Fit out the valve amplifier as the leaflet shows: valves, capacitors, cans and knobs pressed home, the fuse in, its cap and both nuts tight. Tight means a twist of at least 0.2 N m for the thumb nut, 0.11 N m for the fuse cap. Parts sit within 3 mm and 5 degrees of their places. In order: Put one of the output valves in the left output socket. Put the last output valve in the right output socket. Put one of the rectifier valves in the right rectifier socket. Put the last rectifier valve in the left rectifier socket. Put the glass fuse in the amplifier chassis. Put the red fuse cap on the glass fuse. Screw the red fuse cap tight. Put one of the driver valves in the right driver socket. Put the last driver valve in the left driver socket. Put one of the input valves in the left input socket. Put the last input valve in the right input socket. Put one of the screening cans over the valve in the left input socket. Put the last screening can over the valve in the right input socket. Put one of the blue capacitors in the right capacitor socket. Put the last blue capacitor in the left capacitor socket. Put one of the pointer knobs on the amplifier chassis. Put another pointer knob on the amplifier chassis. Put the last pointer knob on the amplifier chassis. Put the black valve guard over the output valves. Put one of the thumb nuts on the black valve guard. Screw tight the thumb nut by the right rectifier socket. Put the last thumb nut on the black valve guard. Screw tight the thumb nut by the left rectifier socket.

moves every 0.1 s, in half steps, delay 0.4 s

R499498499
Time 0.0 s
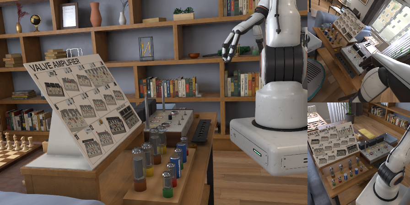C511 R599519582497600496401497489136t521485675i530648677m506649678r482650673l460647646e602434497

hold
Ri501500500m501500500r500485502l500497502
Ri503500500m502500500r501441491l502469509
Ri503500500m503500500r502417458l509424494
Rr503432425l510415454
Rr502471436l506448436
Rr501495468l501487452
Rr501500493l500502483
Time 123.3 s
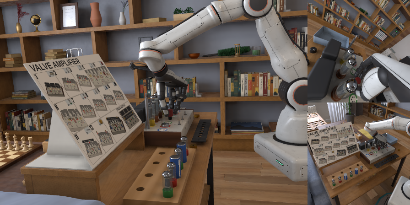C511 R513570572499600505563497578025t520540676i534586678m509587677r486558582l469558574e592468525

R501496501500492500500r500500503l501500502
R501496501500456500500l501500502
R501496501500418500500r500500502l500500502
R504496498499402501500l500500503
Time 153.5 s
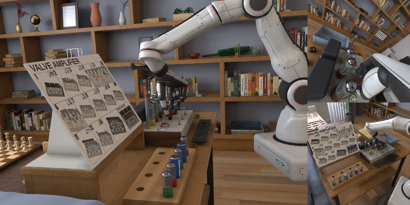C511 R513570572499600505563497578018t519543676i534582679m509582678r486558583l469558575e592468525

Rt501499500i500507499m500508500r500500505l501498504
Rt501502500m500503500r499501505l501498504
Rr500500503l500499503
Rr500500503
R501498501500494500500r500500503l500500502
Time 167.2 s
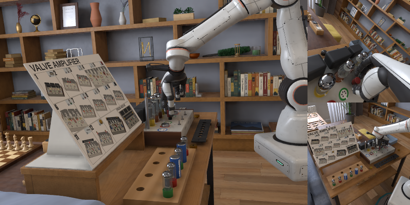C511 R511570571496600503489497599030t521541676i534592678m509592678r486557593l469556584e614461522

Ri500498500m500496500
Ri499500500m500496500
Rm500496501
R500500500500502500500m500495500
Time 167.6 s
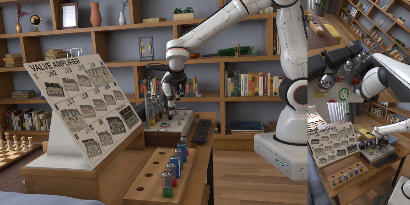C511 R511570571496600503489497599022t521542677i534585678m509586678r486557593l469556584e614461522

R500500500500508500500t501507499i500496499m500498499
R501502499500524500500t502519495i499491497m500494496r500501497l501500497
R501500499500540500500t503529491i498486495m500489494r500500496l501501496
R500500500500548500500t503530490i497485495m499488494r500500496
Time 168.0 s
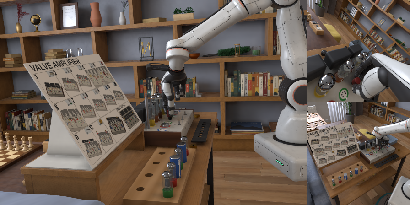C511 R511570571496600503490497599020t521542677i533585678m509582679r486557593l469556584e614461522

R500500500500550500500t504530490i497485495m499487494r500500496l501501496
R499500501500550500500i497485495r500500496
R500500503499550499500r500501496l500501497
R500500503499550499500r500501496l500501497
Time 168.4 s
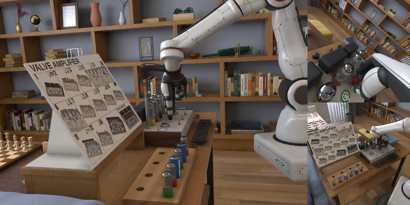C511 R512570571497600504512497599016t521545676i534583678m509581677r486557590l470556581e609462522

R499500501499546499500
R499500501500528500500r500501496l500501497
R500500503500510500500
hold
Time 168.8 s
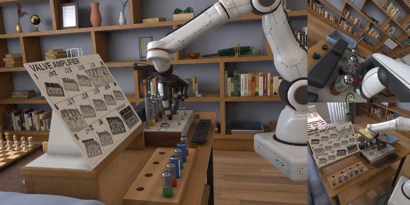C511 R513570571498600505548497587015t520545676i534582678m509580677r486557585l470558577e598465524

Rt506530490r499502498l500501498
Rt504523493i497489496m500490496r499501499l500501499
Rt501508498i499496499m500497499r500500501l500500501
Rt500499500i500501500m500501500
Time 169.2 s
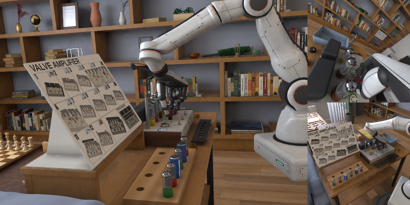C511 R513570571499600505563497578015t520545676i534582678m509580677r486558581l469559574e592468525

Rt500499500
Rt500499500i500502500m500502500
Rt500499500i500502500m500503500
Rt501495500i500507500m500508500r500499501l501499501
Rt501494500i500508500m500512500r500498506l500500503
Rt502497500m500508500r500499506l501497506
R501498499t501501500m500503500l500499505
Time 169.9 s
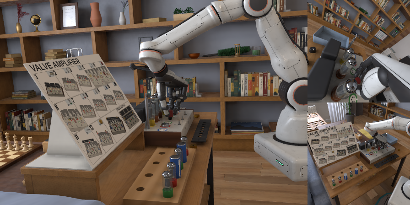C511 R513570572499600505563497578020t519542677i534584678m509583678r486559582l469559574e592468525

Rt501503500r500500503
Rr500500503l500500502
R501498501500492500500r500500503l500500502
R501498501500456500500t500501500r500500503l500500502
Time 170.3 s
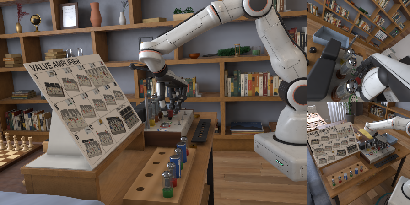C511 R513570572499600505563497578035t521537677i534592678m509593678r486557587l469557579e592468525

R503498500500418500500r500500503l501500502
R504496498500402500500
R503496497500404503500l501499501
R503496497500440503500l500499501
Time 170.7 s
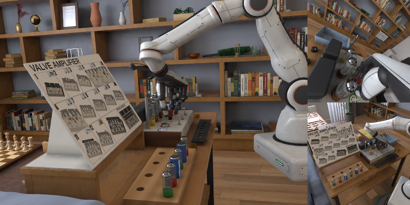C511 R513570572499600505561497579032t521540677i534593678m509593678r486557591l469557581e592468525

Rl500499501
hold
hold
hold
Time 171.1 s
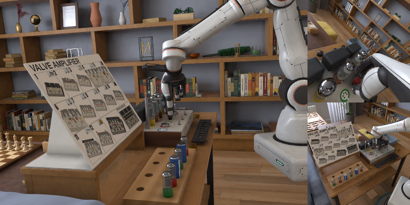C511 R511570571498600503498497600031t521540677i534593678m509593678r486557593l470557583e611461522

Rt500503500i500496500m500498500
Rt500505500i500494500m500496500
Rt500505500i500494500m500496500
Rt500505500i500494500m500495500
Rt500500499i500494500m500496501
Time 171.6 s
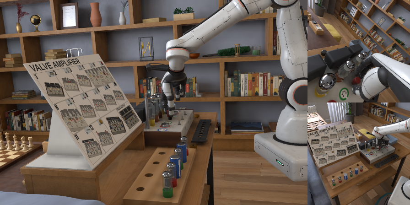C511 R511570570496600503490497599031t521540677i534592678m509593678r486557593l470556584e614461522

Ri500493499m500495500
Rt500499500i499499499m500495500
R501500501m500494499
R501500501500508500500m500498500
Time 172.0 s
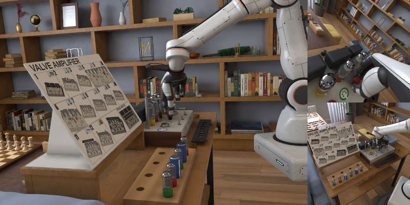C511 R511570570496600503490497599021t521544677i534586678m509588678r486557593l470556584e614461522

R501500499500532500500t501511497i499493498m500497498r500500499l501500499
R501500499500554500500t502519494i498489497m500494496r500500496l501500496
R500500500500564500500t502523492i498487496m500491495
R500500500500566500500t503525492i497486496m499490496r500500496l501501496
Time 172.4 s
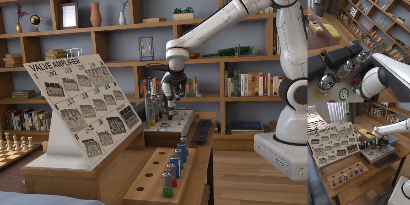C511 R511570571496600503491497600020t521542677i534584678m509582678r486557593l470556584e614461522

R499500501499566499500t504527491i497485495m499489495r500500496l501501496
R499500501499562499500t505528490i497484494r500500496
R500500500499540499500r499501496l500501497
Rr499501496l500501497
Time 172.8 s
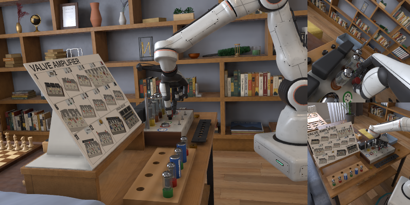C511 R512570571497600504531497595015t520545676i534582678m509581677r486557590l470556581e604463523

hold
Rr500501497l500501497
Rt504521493i497489496m500492496
Rt501507498i499496499m500497499r500500501l500500501
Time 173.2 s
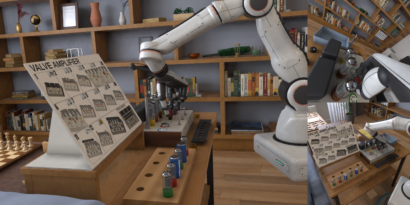C511 R513570571499600505563497578014t520546676i534582678m508581677r486557585l470557576e592468525

R500498503500500500500t500499500i500501500m500501500
Rt500499500i500501500m500501500
R500500500t500499500i500502500m500502500
Rt500499500i500502500m500502500
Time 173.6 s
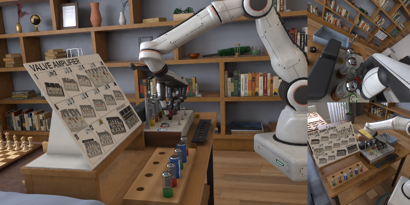C511 R513570571499600505563497578015t520545676i534582678m509581677r486558581l469559573e592468525

Rt501495500i500507500m500508500r500500502l501499501
Rt502494500i500509499m500511500r500498504l501497504
Rt502497501i500507500r500498504l501498504
Rt501501500m500503501r500500503l501498504
Rt500503500i499500500r500500503l500500502
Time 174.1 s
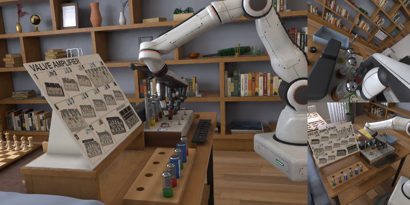C511 R513570572499600505563497578021t519542676i534585678m508584677r486558583l469558575e592468525

Rt500502500r500500503l500500503
R501498501500492500500r500500503
R501496501500456500500r500500503l500500503
R503496500500418500500r500501502
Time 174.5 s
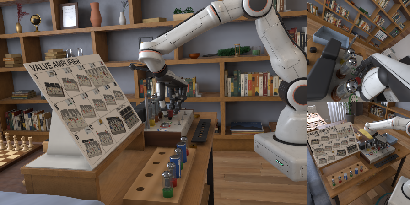C511 R513570572499600505563497578033t521539677i534593678m509594678r486556588l470555580e591468525

R504496498500402503500r500501502l500500502
R503496500500406503500
R501496499501440501500
hold
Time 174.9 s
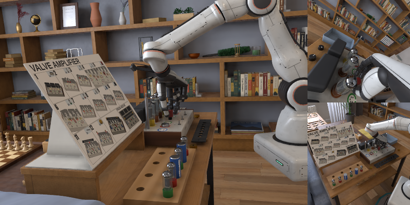C511 R512570572499600504543497590031t521540677i533592678m509593678r486556592l470555583e595466524

hold
hold
hold
Rt500503500i501498500m500497500
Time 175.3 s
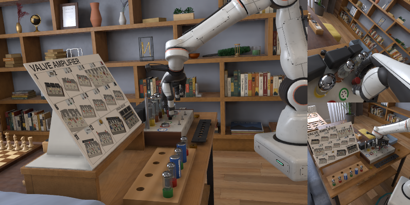C511 R511570571497600503489497599032t521540677i533593678m509593678r486557594l470555585e613461522

Rt500505500i500496500m500495500
Rt500505500m500495500
R503500500t500501500i500496500m500495500
Rt500499500i500496500m500495500
Ri500496501m500495500
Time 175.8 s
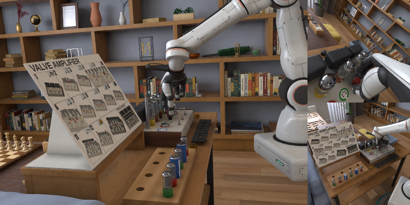C511 R511570571496600503490497599029t521542677i534591678m509591678r486557594l470555585e614461522

Ri500496500m500495500
Ri500495500m500495500
Rt500503499i500498499m500499499
R500500500t501513497i499494498m500495497r500500498l500500498
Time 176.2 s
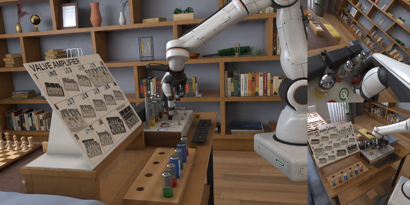C511 R511570571496600503490497599021t521543677i534586678m509585678r486557594l470555585e614461522

R500500500500508500500t502524493i498489496m500490495r500500496l501500496
R500500500499532501500t503530490i497485495m499486494r500500496l501501496
R500500500500554500500r500500496l501501496
R500500500500564500500t504530490m499486494r500500496l501501496
R500500500500566500500m500487494r500500496
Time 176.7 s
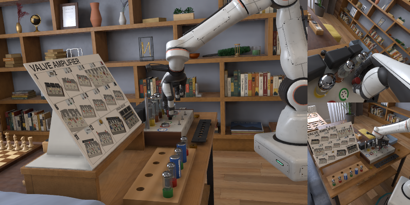C511 R511570571496600503490497599018t521544677i534583678m509582678r486557593l470555584e614461522

R499498501499568499500i497486495r500501496l500501497
R499500501499564499500r499501496l500501497
R499500501499538499500
R499500501499512499500r499501497l500501497
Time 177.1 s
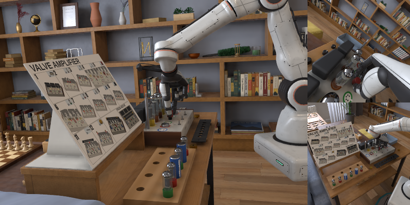C511 R512570571497600504524497597015t520545676i533582678m508580678r486557588l471556579e604463523

R499500501500502500500
hold
Rt506530490r500502498l500501499
Rt504523493i498489496m499490495r500501499
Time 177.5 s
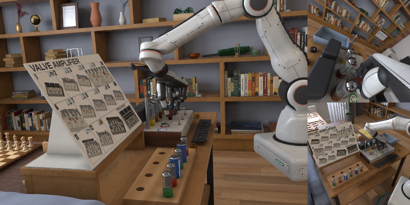C511 R513570572499600505563497578015t520545676i533582678m509581678r486558583l470558575e592468525

Rt501508498i499496499m500496499
Rt500499500i500501500m500501500r500499501l500499501
Rt500499500i500501500
Rt500499500i500502500m500502500
Rt500498500i500502500m500502500l501500500
Rt501495500i500507500m500507500r500500502l501499502
R501498501t502494500i500508500m500511499r500500505l501497504
Rt502498500r500499505l501496505
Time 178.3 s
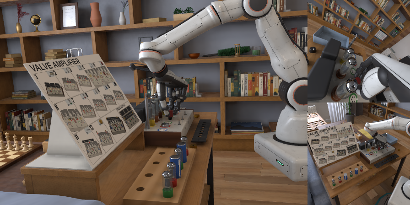C511 R513570572499600505563497578019t519543677i533584678m508582678r486558581l469558573e592468525

Rt501501500m500503500r500499509l501499506
Rl501500505
Rt500502500r500501505l500501504
R503498500500492500500r500500502l500500503
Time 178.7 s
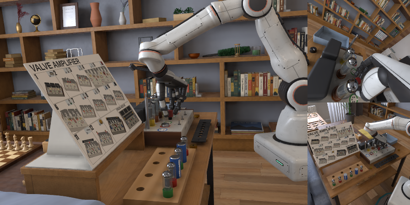C511 R513570572499600505563497578033t521538677i533591678m508592678r486558585l469556576e591468525

R503498500500456500500
R501498501500418500500
R503496500500400500500r500500501l500500501
R503496497500404503500
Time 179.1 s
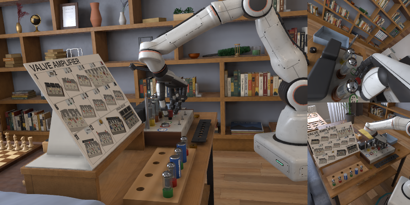C511 R513570572499600505562497578032t521540677i533593678m508593678r486558593l470556583e591468525

R503496497500442503500
hold
R500498500501498501500
hold
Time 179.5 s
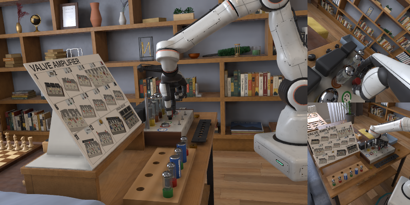C511 R512570572498600503515497599031t521540677i533593678m508593678r486557593l470555584e605463523

hold
Rt500503500i500496500m500497500
Rt500505500i500494500m500495500
Rt500505500i500494500
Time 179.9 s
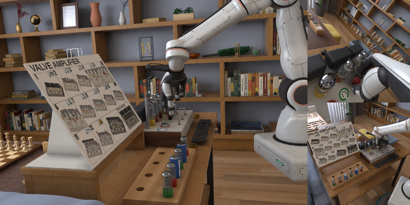C511 R511570571497600503489497599031t521540677i533593678m508593678r486557594l470555585e614461522

Rt500500499i500494500m500495500
Rt500499500i500494500m500495500
Ri500494500m500495500
Ri500499499m500495500
R503500500499502501500m501495500
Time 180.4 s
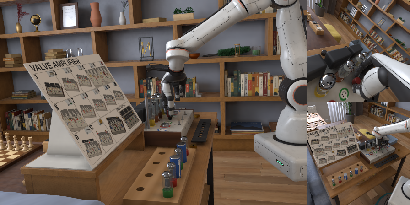C511 R511570571497600503489497599023t521543677i533587678m508589678r486557594l470555585e614461522

R503500500499508501500m501498500
R501500499500530500500t501512497i499492498m500496497r500500498l500500498
R501500499500554500500t502522494i498487497m499492495r500500496l501500496
R500500500500566500500t503531490i497483495m499487493r500500496l501501496
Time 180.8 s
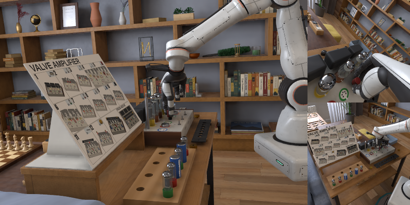C511 R511570571496600503490496599020t521542677i534583679m508583678r486557594l470555585e614461522

R500500500500566497500m499487494r500500496l501501496
R500500500500566497500t505530490i497484494m499486494r500500496l501501496
R500500500499564499500t506530490r500500496
R500500500499538499500t507530490r500501496l500501497
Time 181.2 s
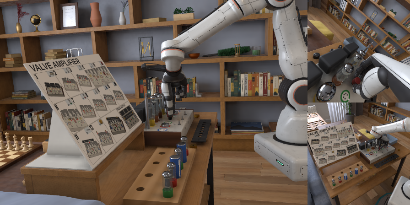C511 R512570571496600504512497599016t520544676i534582678m509581677r486557592l470555583e608462522

R500500500499514499500r500501496l500501497
hold
Rt508530489r499501496l500501497
Rt506523493i497488496m499489495r499501498l500501498
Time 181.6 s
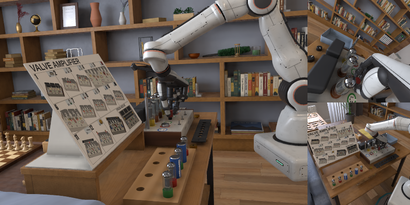C511 R513570572498600505553496584015t518545676i535581678m509581678r486557587l471557578e594467525

Rt502508499i499496499m500496499r500500501l500500501
Rt500499500i500501500m500501500
Rt500499500m500501500
Rt500499499i500502499m500502499
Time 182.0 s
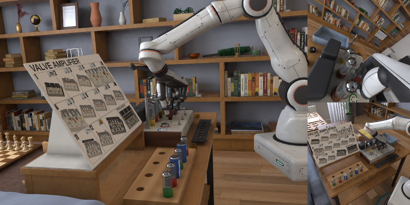C511 R513570572499600505563497577014t519545676i535580678m509581678r486558582l470558574e592468525

Rt500498500i500502500m500502500
R501500501t501495500i500507500m500507500r500500502l501499502
Rt502494500i499510500m500511500r500499503l500500504
Rt502498500i499508500m500508500l500500504
